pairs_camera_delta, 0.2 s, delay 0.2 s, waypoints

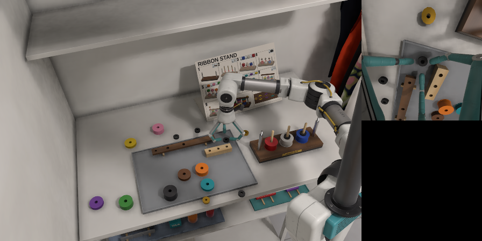R 206 93 1496, 7 71 70, 0 70 -71, 42, tips 0 -28 167, 23 14 167, -24 14 168. Base. Camera 1133, -7 -71 -70

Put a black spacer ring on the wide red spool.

position x=+6 y=+14 z=+14 grip=+1 thumb thumb_x=+0 thumb_y=+0 thumb_z=+0 index index_x=-1 index_y=+0 index_z=+0 middle middle_x=-1 middle_y=+0 middle_z=+0 | base forward=+0 left=+0 turn_left=+0.0
